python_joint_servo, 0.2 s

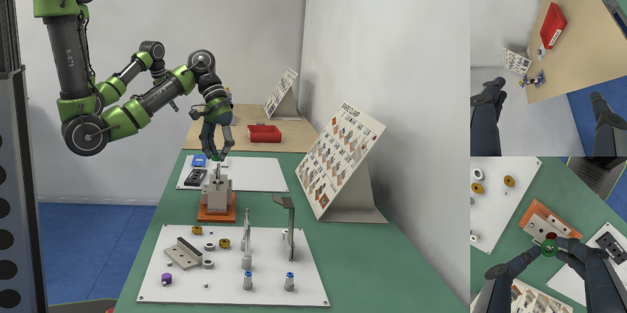R joints -11 0 124 -40 -106 -124, 451 -222 962, 0 -1 -100, -45 89 -1, 21, tips 0 -20 145, 12 18 146, -12 18 146. L joints 35 -4 130 0 -106 0, 468 491 1025, 71 50 -50, -41 -28 -87, 126, tips 0 75 145, 12 -74 147, -12 -74 147. Torso joints 662. Base. Camera 189 -1301 1282, 27 92 -28, 96 -27 4
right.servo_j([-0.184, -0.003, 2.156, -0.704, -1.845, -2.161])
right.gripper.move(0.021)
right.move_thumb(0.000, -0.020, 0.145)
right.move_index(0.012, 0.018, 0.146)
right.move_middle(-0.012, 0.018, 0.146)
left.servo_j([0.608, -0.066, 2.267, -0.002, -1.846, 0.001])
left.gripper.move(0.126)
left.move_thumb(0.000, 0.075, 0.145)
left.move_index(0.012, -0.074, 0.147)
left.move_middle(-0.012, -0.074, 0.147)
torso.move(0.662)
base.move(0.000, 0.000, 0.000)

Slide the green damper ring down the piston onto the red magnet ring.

right.servo_j([-0.197, 0.006, 2.133, -0.676, -1.812, -2.170])
right.gripper.move(0.006)
right.move_thumb(0.000, -0.012, 0.142)
right.move_index(0.012, 0.012, 0.145)
right.move_middle(-0.012, 0.013, 0.144)
left.servo_j([0.608, -0.067, 2.268, -0.001, -1.846, 0.001])
